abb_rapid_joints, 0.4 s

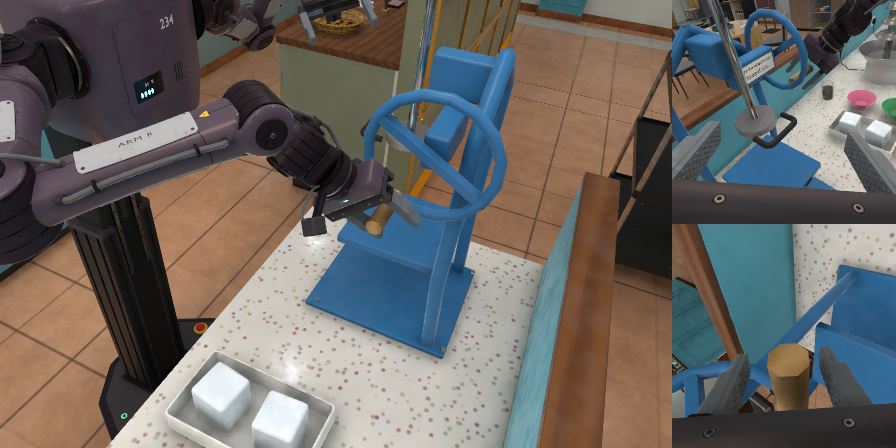R joints 86 45 -77 102 -56 -17 41, 625 -70 377, 60 40 -69, -76 0 -65, 61. L joints -22 55 72 143 -69 28 -105, 383 243 534, 65 -69 -31, -76 -60 -25, 110. Torso joints 890. Camera 776 -648 871, -30 70 -65, 90 43 5
T_ROB_R: MoveAbsJ [85.6,44.8,-77.1,101.8,-56.1,-17.0,40.5], vmax, fine, tool0;
T_ROB_R: g_MoveTo 60.8;
T_ROB_L: MoveAbsJ [-21.9,55.1,71.5,143.0,-68.6,28.1,-104.5], vmax, fine, tool0;
T_ROB_L: g_MoveTo 110.0;
Set_torso [889.7];

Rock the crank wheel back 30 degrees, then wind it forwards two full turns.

T_ROB_R: MoveAbsJ [87.9,48.8,-74.3,107.8,-61.0,-15.3,44.7], vmax, fine, tool0;
T_ROB_R: g_MoveTo 110.0;
T_ROB_L: MoveAbsJ [-21.8,55.1,71.7,143.1,-68.7,28.2,-104.4], vmax, fine, tool0;
